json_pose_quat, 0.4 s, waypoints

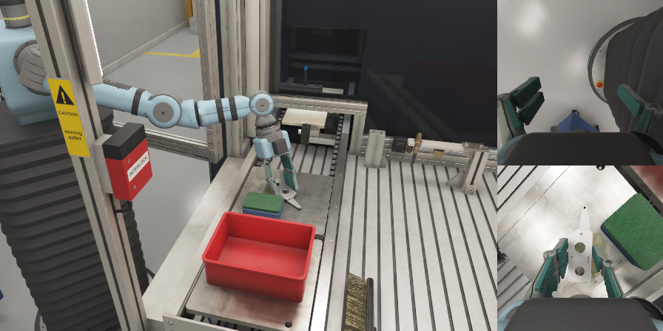R 516 -536 973, 8 -36 -93, -100 -5 -7, 41. L 52 269 588, 10 7 -99, -2 -100 -8, 120. Camera 9 -1253 1595, 41 74 -53, 87 -50 -1
{"right": {"position": [0.516, -0.536, 0.973], "rotation": [0.101, 0.706, -0.683, 0.157], "gripper": 0.041}, "left": {"position": [0.052, 0.269, 0.588], "rotation": [0.037, -0.998, 0.014, -0.050], "gripper": 0.120}}

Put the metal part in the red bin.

{"right": {"position": [0.506, -0.545, 1.009], "rotation": [0.103, 0.708, -0.681, 0.155], "gripper": 0.028}}
